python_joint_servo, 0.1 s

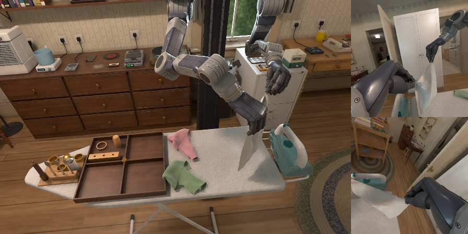R joints 14 63 -43 57 66 -72 -25, 633 -31 1177, -7 18 -98, 63 77 10, 0, tips 14 44 125, 21 52 126, 4 50 127, -12 47 122, -28 49 109. L joints -10 -24 3 130 15 -29 16, 433 110 1176, 57 -45 -69, -82 -20 -54, 0, tips 15 -41 125, 23 -50 126, 4 -49 127, -13 -47 122, -28 -49 109. Torso joints 795. Base. Camera 1123 -302 1649, -77 3 -64, 8 100 -5
right.servo_j([0.244, 1.093, -0.750, 0.996, 1.158, -1.264, -0.438])
right.gripper.move(0.000)
right.move_thumb(0.014, 0.044, 0.125)
right.move_index(0.021, 0.052, 0.126)
right.move_middle(0.004, 0.050, 0.127)
right.move_ring(-0.012, 0.047, 0.122)
right.move_little(-0.028, 0.049, 0.109)
left.servo_j([-0.180, -0.418, 0.053, 2.263, 0.253, -0.509, 0.288])
left.gripper.move(0.000)
left.move_thumb(0.015, -0.041, 0.125)
left.move_index(0.023, -0.050, 0.126)
left.move_middle(0.004, -0.049, 0.127)
left.move_ring(-0.013, -0.047, 0.122)
left.move_little(-0.028, -0.049, 0.109)
torso.move(0.795)
base.move(0.000, 0.000, 0.000)

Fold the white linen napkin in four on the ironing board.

right.servo_j([0.233, 1.095, -0.743, 0.972, 1.165, -1.250, -0.464])
right.move_thumb(0.017, 0.066, 0.117)
right.move_index(0.020, 0.039, 0.121)
right.move_middle(0.005, 0.042, 0.123)
left.servo_j([-0.415, -0.482, 0.269, 2.198, 0.507, -0.298, 0.039])
left.move_thumb(0.017, -0.062, 0.118)
left.move_index(0.020, -0.038, 0.121)
left.move_middle(0.005, -0.042, 0.123)
left.move_ring(-0.013, -0.048, 0.122)
